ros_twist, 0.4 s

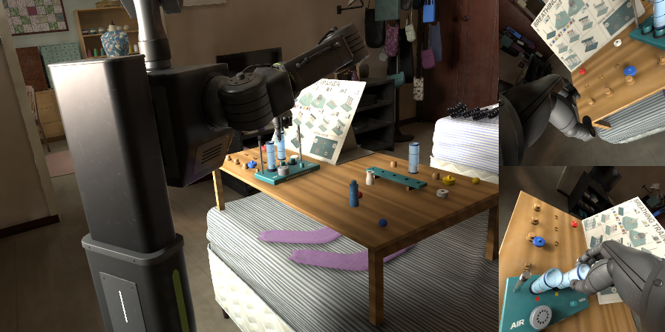R 552 -7 349, 0 0 -100, 89 45 0, 21, tips 14 22 104, 21 55 105, 5 56 105, -9 36 47, -18 35 43. L 541 277 351, 0 0 -100, -94 34 0, 24, tips 13 -14 90, 13 -64 91, 5 -37 62, -8 -34 56, -18 -33 50. Base. Camera -618 -662 698, 79 53 -31, 53 -84 -10

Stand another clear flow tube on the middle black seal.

right_twist: {linear: {x: 0.004, y: 0.002, z: -0.012}, angular: {x: -0.03, y: 0.00, z: 0.00}}
right_gripper: {position: 0.006}
right_thumb: {thumb_x: 0.000, thumb_y: 0.000, thumb_z: 0.000}
right_index: {index_x: 0.000, index_y: 0.000, index_z: 0.000}
right_middle: {middle_x: 0.000, middle_y: 0.000, middle_z: 0.000}
right_ring: {ring_x: 0.000, ring_y: 0.000, ring_z: 0.000}
right_little: {little_x: 0.000, little_y: 0.000, little_z: 0.000}
left_twist: {linear: {x: 0.000, y: 0.000, z: 0.000}, angular: {x: 0.00, y: 0.00, z: 0.00}}
left_gripper: {position: 0.024}
left_thumb: {thumb_x: 0.000, thumb_y: 0.000, thumb_z: 0.000}
left_index: {index_x: 0.000, index_y: 0.000, index_z: 0.000}
left_middle: {middle_x: 0.000, middle_y: 0.000, middle_z: 0.000}
left_ring: {ring_x: 0.000, ring_y: 0.000, ring_z: 0.000}
left_little: {little_x: 0.000, little_y: 0.000, little_z: 0.000}
cmd_vel: {linear: {x: 0.000, y: 0.000}, angular: {z: 0.000}}
